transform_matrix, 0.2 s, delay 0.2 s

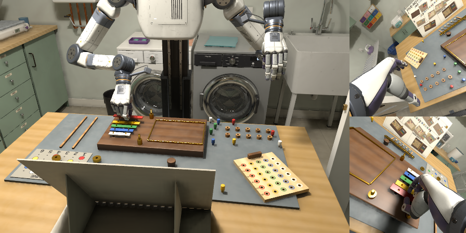R 389 -139 907, 0 8 -100, 100 -1 0, 6, tips 18 32 106, 18 61 107, 7 44 64, -10 42 57, -22 41 52. L 368 388 1112, 0 0 -100, -100 0 0, 96, tips 15 12 123, 21 -106 124, 4 -106 125, -13 -107 122, -28 -104 102. Base. Camera 1418 181 1490, -87 -11 -48, -12 99 -2
right matrix: 0.009 1.000 -0.002 0.389 0.996 -0.009 0.084 -0.139 0.084 -0.002 -0.996 0.907; gripper: 0.006; thumb: 0.018 0.032 0.106; index: 0.018 0.061 0.107; middle: 0.007 0.044 0.064; ring: -0.010 0.042 0.057; little: -0.022 0.041 0.052
left matrix: -0.001 -1.000 0.000 0.368 -1.000 0.001 0.000 0.388 0.000 0.000 -1.000 1.112; gripper: 0.096; thumb: 0.015 0.012 0.123; index: 0.021 -0.106 0.124; middle: 0.004 -0.106 0.125; ring: -0.013 -0.107 0.122; little: -0.028 -0.104 0.102
base: 0.000 0.000 0.000

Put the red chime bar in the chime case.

right matrix: 0.004 1.000 -0.002 0.389 0.997 -0.004 0.083 -0.139 0.083 -0.002 -0.997 0.899; gripper: 0.001; thumb: 0.018 0.035 0.105; index: 0.018 0.058 0.106; middle: 0.007 0.045 0.065; little: -0.021 0.041 0.052
